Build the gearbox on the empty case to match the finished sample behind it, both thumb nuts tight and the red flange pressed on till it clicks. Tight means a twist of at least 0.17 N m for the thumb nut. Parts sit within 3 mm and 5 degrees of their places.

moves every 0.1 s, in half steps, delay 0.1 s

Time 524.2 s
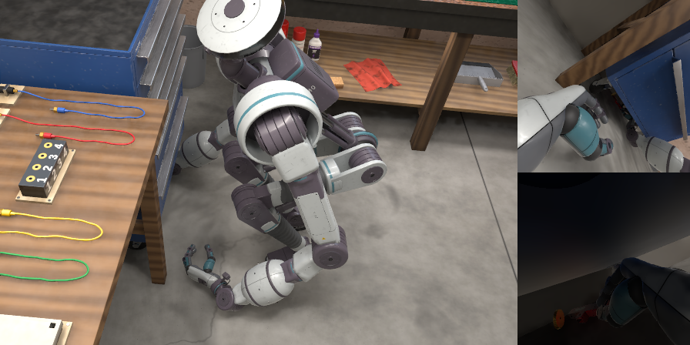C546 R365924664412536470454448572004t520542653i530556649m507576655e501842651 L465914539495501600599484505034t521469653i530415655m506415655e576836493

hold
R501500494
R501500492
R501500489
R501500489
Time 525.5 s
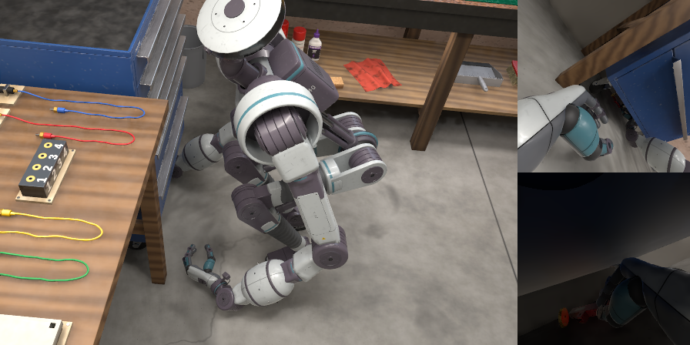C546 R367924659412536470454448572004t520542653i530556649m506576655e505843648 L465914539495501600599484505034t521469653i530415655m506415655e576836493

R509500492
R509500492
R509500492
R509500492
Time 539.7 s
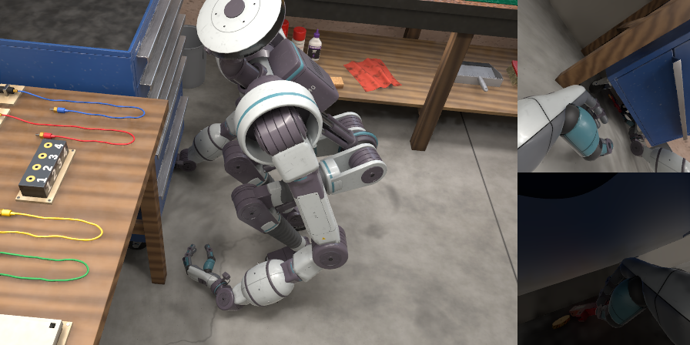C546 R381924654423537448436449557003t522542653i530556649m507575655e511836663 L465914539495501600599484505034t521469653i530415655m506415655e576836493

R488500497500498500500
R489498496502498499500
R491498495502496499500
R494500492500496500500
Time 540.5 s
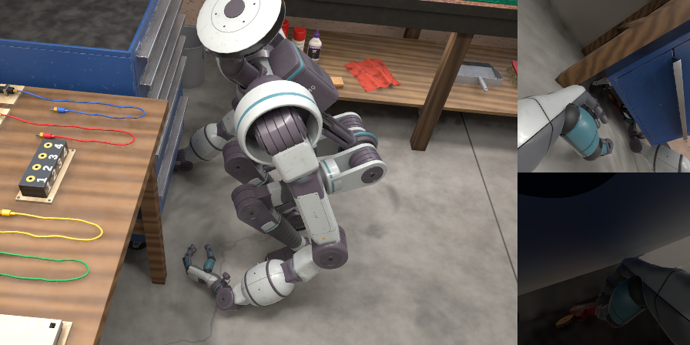C546 R378925651425538445434449555003t522542653i530556649m507575655e507836664 L465914539495501600599484505034t521469653i530415655m506415655e576836493

R507500489
R505500491500496500500
R507502489
R507500489500496500500t496522492m500479489
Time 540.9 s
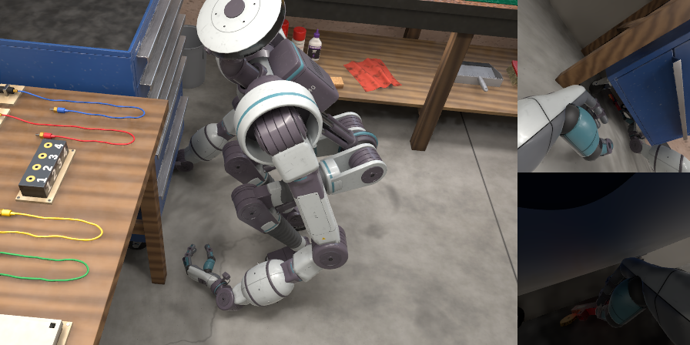C546 R379924649426538444433449553003t523542653i530556649m507575655e508836664 L465914539495501600599484505034t521469653i530415655m506415655e576836493

R507500489
R505500491500496500500
R504500489
R504498489500496500500
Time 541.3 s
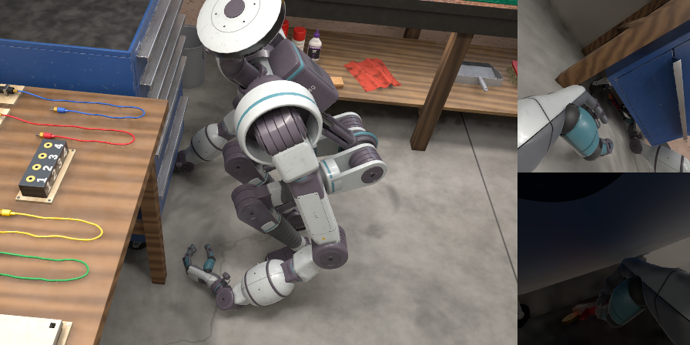C546 R380925647428538442432449552002t523542653i530556649m506574654e509836664 L465914539495501600599484505034t521469653i530415655m506415655e576836493

R506500488500496500500
R505500491500496500500
R505500491499496498500
R505498491499496498500
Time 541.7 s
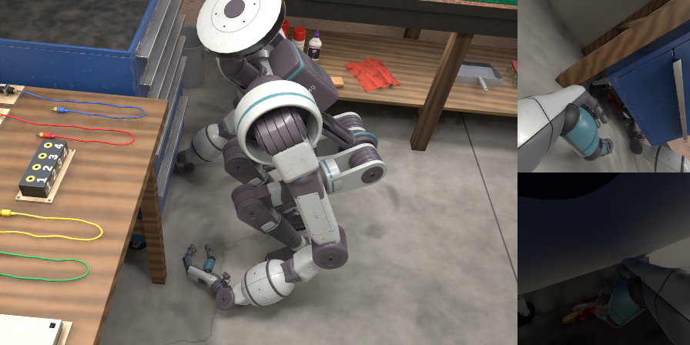C546 R381925645429538441431448550002t523542653i530556649m506574654e509836664 L465914539495501600599484505034t521469653i530415655m506415655e576836493

R504500492
Rt495523492i499499500
hold
hold
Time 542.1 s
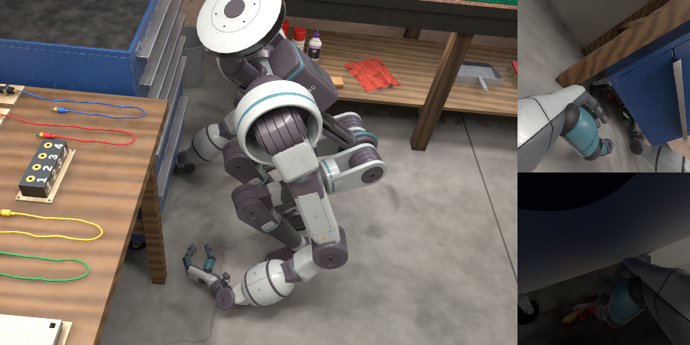C546 R382925643430538440430449550002t523542653i530556649m506574654e510836665 L465914539495501600599484505034t521469653i530415655m506415655e576836493

Rt495521493m501482492
R502500499500498500500i500501500
R503500495500496500500
R505500491500496500500t496519493i500501500m501483492
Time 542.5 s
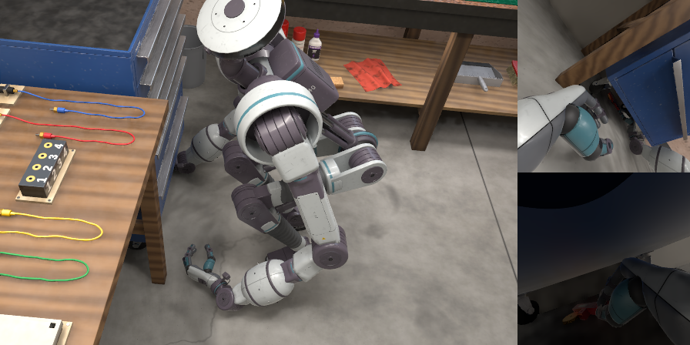C546 R382925643430538439429449549003t522542653i529556649m506575654e509836665 L465914539495501600599484505034t521469653i530415655m506415655e576836493

R507498489500494500500m501484493
R508498491m501483492
R507500492500494500500m502482491
R505502491500494500500
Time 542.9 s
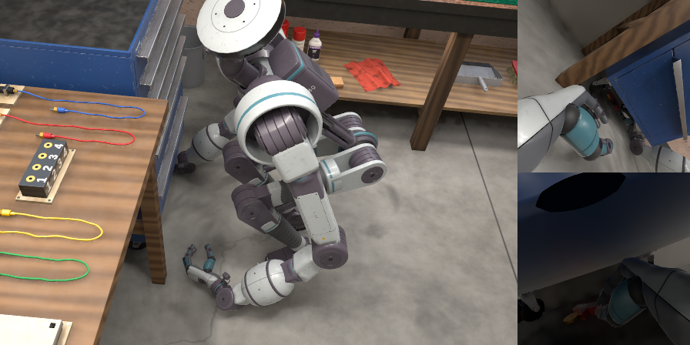C546 R383924641432538437428449547003t522542653i529557649m505575654e510835666 L465914539495501600599484505034t521469653i530415655m506415655e576836493

R504500492500494500500t495520493i500499500m502481491
R505500491502496499500t496522492
R507500489502496499500i500498499
R508500491500494500500t495521492i500499499m501482491
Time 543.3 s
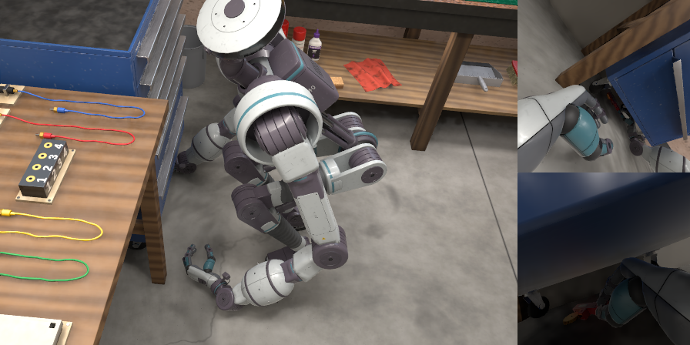C546 R385925639434538435426449544003t522542653i529556650m506575654e510835667 L465914539495501600599484505034t521469653i530415655m506415655e576836493

R507500492500494500500m501483492
R505500491500494500500m501481491
R507500489500492497500t495522492
R505500491500492497500
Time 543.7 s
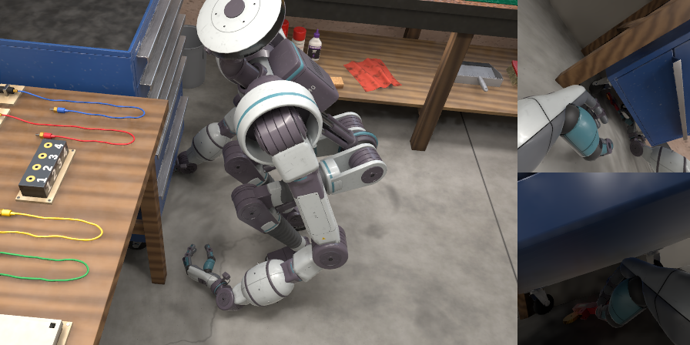C546 R386925637436538433425449542003t522542653i529557649m506575654e509834667 L465914539495501600599484505034t521469653i530415655m506415655e576836493

R505500493500492500500t495523492i500498500
R507500492500492500500
R507500492502492499500
R507500492502492499500t495521492i500499499m501483492
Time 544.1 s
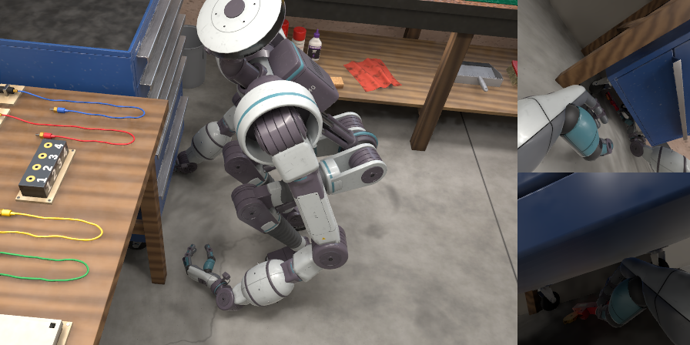C546 R387925635440539430423449538003t522542653i529556650m505575654e508834669 L465914539495501600599484505034t521469653i530415655m506415655e576836493

R505500491500492500500t495520493i500500499
R505500491499492498500t495519493i500501500
R507500492500492497500m502482491
R508500494502492499500t495520493
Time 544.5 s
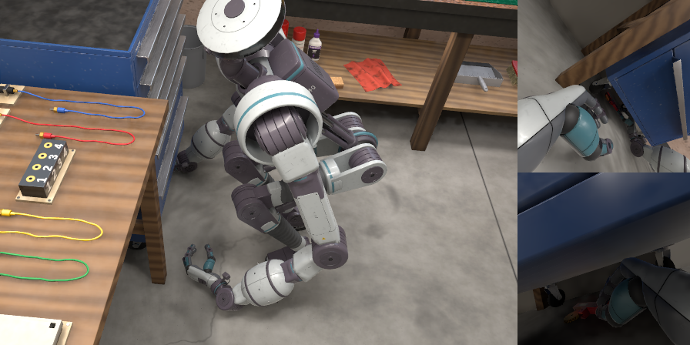C546 R389925633444539427421450534003t522542653i529556649m505574654e507833671 L465914539495501600599484505034t521469653i530415655m506415655e576836493

R508500494500492500500i500499500
R508500491500492500500
R508502491500492500500t494520493m502483493
R507500492500492500500
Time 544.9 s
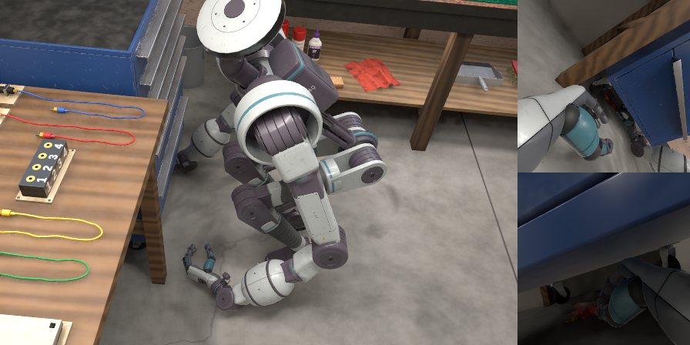C546 R390925632448539424419450530003t522542653i529556650m505574654e506832672 L465914539495501600599484505034t521469653i530415655m506415655e576836493

R505500493500492500500
R508500494502492499500t494518493i500501500m501483492
R509500492502492499500
R508500494500492500500
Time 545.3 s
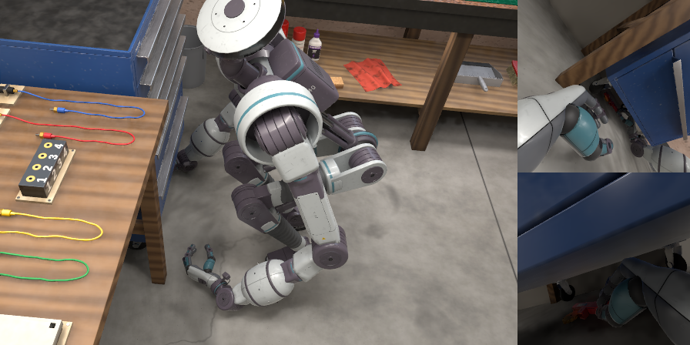C546 R392925630452540422417450526003t522542653i529556650m505575655e505831674 L465914539495501600599484505034t521469653i530415655m506415655e576836493

R507500492500494500500t495519493m502482491
R508500494500494500500t495522492i500498499m502481491
R509498492500494500500t495523492i500497499
R508500494500494500500
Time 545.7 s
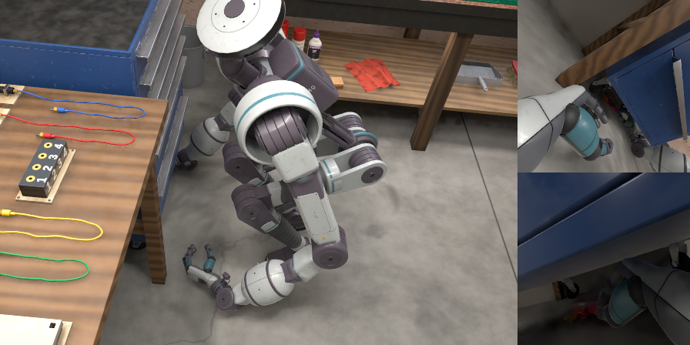C546 R394925628455540420416450522003t522542653i529557650m505575654e504831675 L465914539495501600599484505034t521469653i530415655m506415655e576836493

R508500491500494500500
R508500494500492500500t495522492i500499499m501483492
R508500494t494521492
R508500494499494498500t494520493i500501500
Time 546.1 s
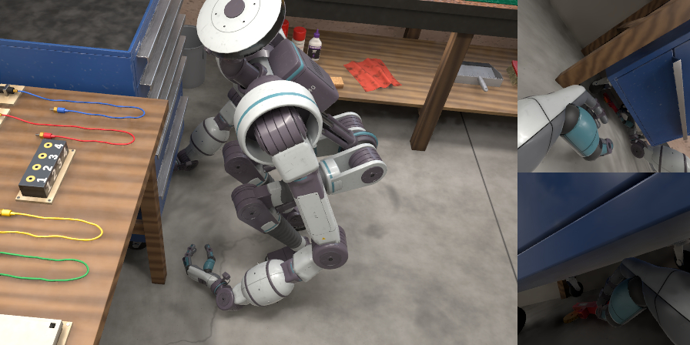C546 R396925627459540418416449518002t522542653i529556649m505575654e503830676 L465914539495501600599484505034t521469653i530415655m506415655e576836493

R509500492499494498500m503481491
R509498495500494500500
R509498495500494500500i500499500m502482492
R509500492500494500500t494521492m500483492
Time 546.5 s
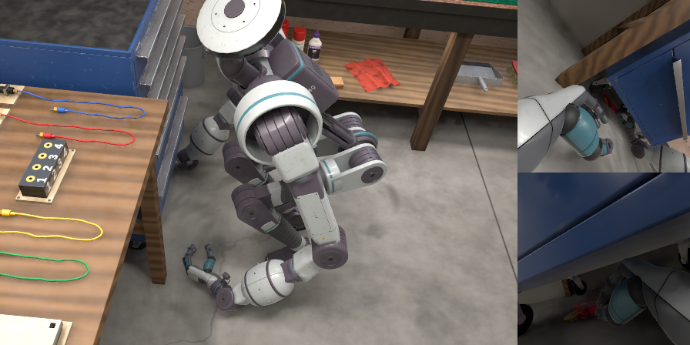C546 R397925625461539417415450516004t522542654i529557649m507575654e503830676 L465914539495501600599484505034t521469653i530415655m506415655e576836493

R508500494500494500500
R509500492500494500500
R509500495502494499500t494519493i500501500
R511500494
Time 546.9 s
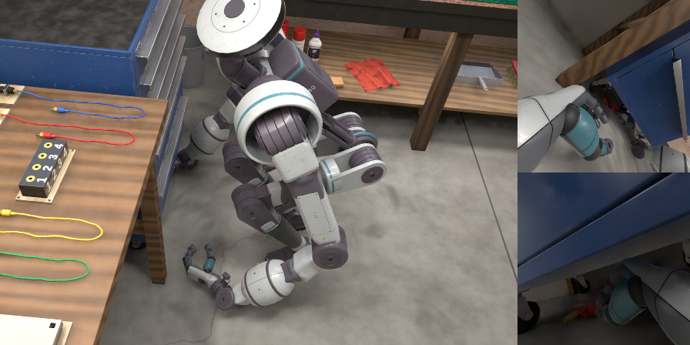C546 R399925624464539415414450513003t522542653i530556649m505575654e502829677 L465914539495501600599484505034t521469653i530415655m506415655e576836493

R511500494500496500500
R509500495500494500500m502481491
R509500495500494500500t494520492i500498499
R509500495500496500500
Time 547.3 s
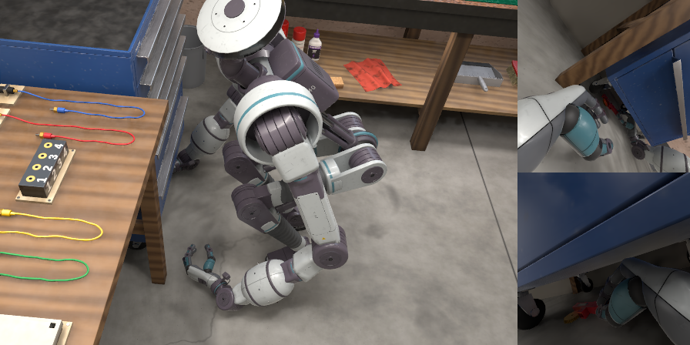C546 R401925623467540414414450510003t522542653i530557649m505575654e502829678 L465914539495501600599484505034t521469653i530415655m506415655e576836493

R511500494500496500500t494522492
R509500495500494500500t494524491i500498499
R509500495500494500500m501480491
R507500497
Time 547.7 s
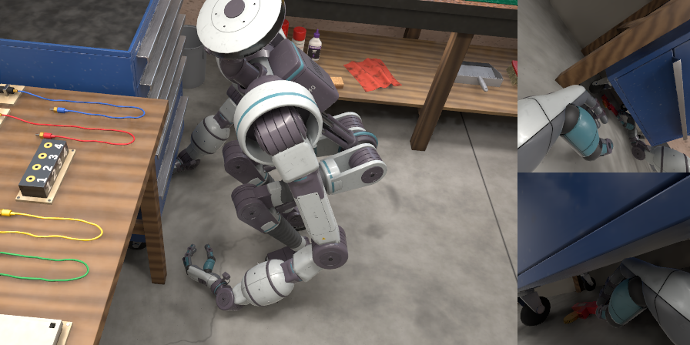C546 R403925622469540413414450508003t522542653i530556649m506575654e502828678 L465914539495501600599484505034t521469653i530415655m506415655e576836493

Rm501480490
hold
hold
R507500497t494521492
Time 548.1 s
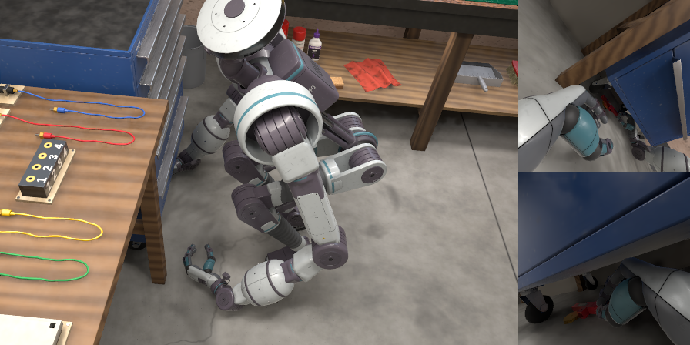C546 R404925621470539413414450507001t521543653i530555648m504575654e502828678 L465914539495501600599484505034t521469653i530415655m506415655e576836493

R515500493
R521500491i499500500m503481491
R521498491
R522500492
